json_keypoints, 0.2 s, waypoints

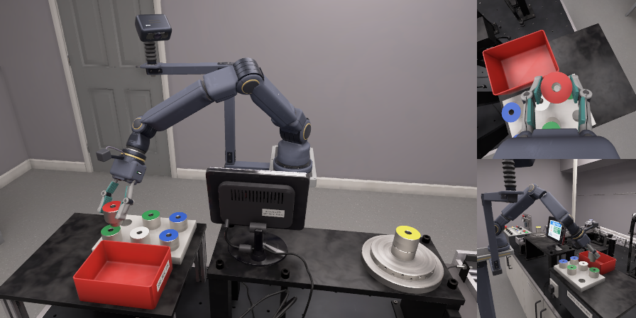R 498 -448 84, 62 -22 -76, -33 -94 0, 49. Camera 1149 -33 565, -89 -13 -43, -14 99 -1
{"arm": {"points": [423.8, -421.9, 174.6, 509.0, -415.5, 83.6, 486.5, -480.3, 83.8]}}

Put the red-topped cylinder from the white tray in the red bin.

{"arm": {"points": [469.4, -411.4, 179.9, 553.0, -405.2, 89.5, 538.3, -459.8, 89.8]}}
